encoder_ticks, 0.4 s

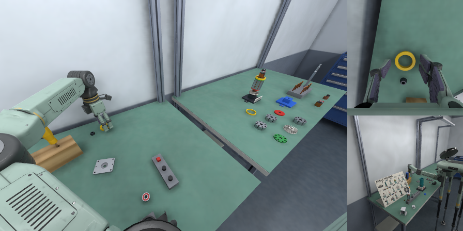R joints -48 106 94 72 73 91 36, 829 116 27, 1 -1 -100, -86 -50 0, 70. Torso joints 618. Base. Head -23 39. Camera 235 -33 478, 72 -30 -63, -39 -92 0
1504,3258,3118,2870,2878,3079,2454,70,618,0,0,2048,1788,2491

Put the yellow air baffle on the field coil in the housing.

1503,3255,3120,2873,2880,3075,2453,30,618,0,0,2048,1788,2491
